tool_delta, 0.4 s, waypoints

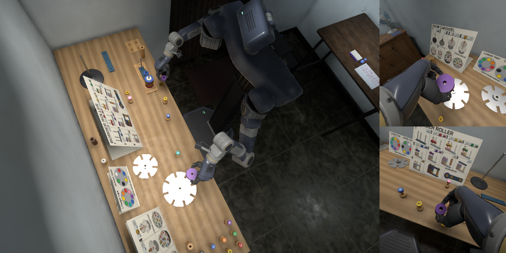R -1 1246 781, 18 91 -37, -91 1 -42, 16, tips 15 26 125, 15 69 125, 7 45 64, -10 42 57, -22 41 52. L 157 1104 174, -42 91 2, 5 0 100, 33, tips 15 -14 124, 15 -79 125, 6 -45 63, -10 -43 56, -22 -41 51. Base. Camera 1393, 12 93 35, 99 -13 0

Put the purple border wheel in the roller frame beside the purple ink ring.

R414566441506501486485t501507499i501494499m500500500r500500500l500500500 L549640516490501520485t501490499i501508499m500500500r500500500l501501501 B500500500
